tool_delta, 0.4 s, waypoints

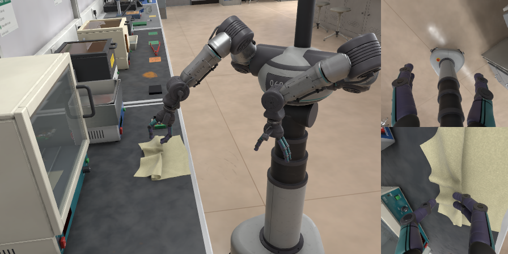R -132 504 895, -44 90 -8, 90 44 -1, 24, tips 0 -18 96, 8 17 97, -8 17 97. L 206 527 816, 0 100 0, -78 0 62, 83, tips 0 50 96, 8 -49 97, -8 -49 97. Camera 569, -3 47 88, 100 6 0

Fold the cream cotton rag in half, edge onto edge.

R540466508467512541501t500500500i500501500m500501500 L500500500
